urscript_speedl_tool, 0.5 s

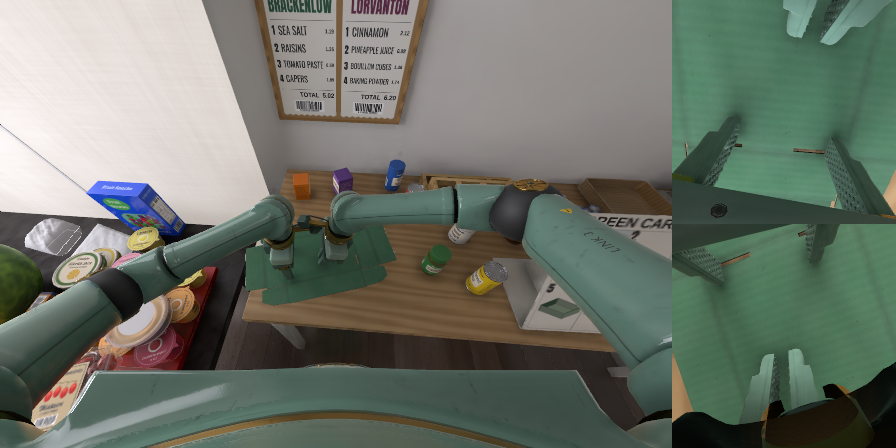R -38 566 289, -33 94 -4, -11 0 99, 10. L -129 572 281, 0 100 0, 9 0 -100, 75. Base. Head 0 54. Camera 589, 0 81 58, 100 0 0

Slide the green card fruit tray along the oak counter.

speedl(in_tool([-0.104, 0.026, -0.058, 0.04, -0.19, -0.19]), a=5) # right
rq_move(135) # right
speedl(in_tool([-0.043, -0.067, -0.029, -0.17, -0.01, 0.09]), a=5) # left
rq_move(60) # left
set_base([0.000, 0.000, 0.000])
set_head([0.00, 0.00])
